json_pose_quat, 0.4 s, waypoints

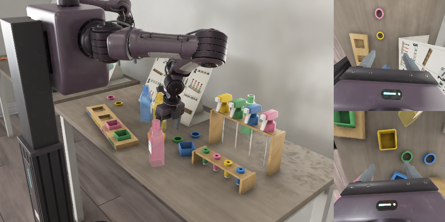R 345 -163 83, 0 19 -98, 100 0 0, 84. L 477 346 237, 0 0 -100, 98 -17 0, 80. Base. Camera -390 -1094 679, 57 72 -40, 79 -62 0
{"right": {"position": [0.345, -0.163, 0.083], "rotation": [0.069, -0.703, -0.704, -0.068], "gripper": 0.084}, "left": {"position": [0.477, 0.346, 0.237], "rotation": [0.001, 0.766, 0.643, 0.001], "gripper": 0.080}, "base": [0.000, 0.000, 0.000]}

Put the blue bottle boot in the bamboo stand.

{"right": {"position": [0.345, -0.165, 0.089], "rotation": [0.001, -0.707, -0.707, -0.003]}, "left": {"position": [0.479, 0.347, 0.237], "rotation": [0.001, 0.769, 0.639, 0.000]}}
